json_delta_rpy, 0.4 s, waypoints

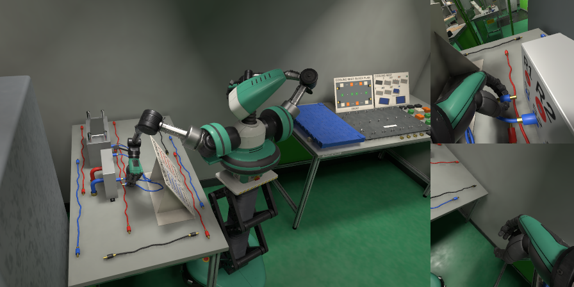R 415 -201 1204, 0 0 -100, 100 0 0, 28, tips 15 25 124, 21 68 125, 4 68 126, -12 69 122, -28 71 109. L 319 529 912, 0 36 -93, 100 -4 -2, 14, tips 15 -32 125, 24 -59 126, 6 -62 126, -10 -43 56, -22 -42 51. Base. Camera -980 947 2093, 66 -50 -56, -56 -83 8

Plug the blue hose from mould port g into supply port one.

{"right": {"position": {"x": -0.1, "y": 0.2, "z": 0.1}, "thumb": {"thumb_x": -0.6, "thumb_y": -0.4, "thumb_z": 0.5}, "index": {"index_x": 0.0, "index_y": -0.5, "index_z": 0.0}, "middle": {"middle_x": 0.0, "middle_y": 0.2, "middle_z": 0.1}, "ring": {"ring_x": 0.0, "ring_y": -0.1, "ring_z": 0.0}, "little": {"little_x": 0.1, "little_y": -0.1, "little_z": 0.0}}, "left": {"position": {"x": 6.8, "y": 26.4, "z": -0.3}, "rotation": {"roll": -0.1, "pitch": 0.2, "yaw": 0.7}, "grip": 0.00, "thumb": {"thumb_x": 2.1, "thumb_y": -14.8, "thumb_z": -4.7}, "index": {"index_x": -1.5, "index_y": 7.8, "index_z": -3.0}, "middle": {"middle_x": -0.2, "middle_y": 8.2, "middle_z": -3.6}, "ring": {"ring_x": -0.1, "ring_y": -0.2, "ring_z": -0.4}, "little": {"little_x": 0.4, "little_y": 0.0, "little_z": 0.2}}, "base": {"forward": -0.1, "left": 0.1, "turn_left": 0.0}}
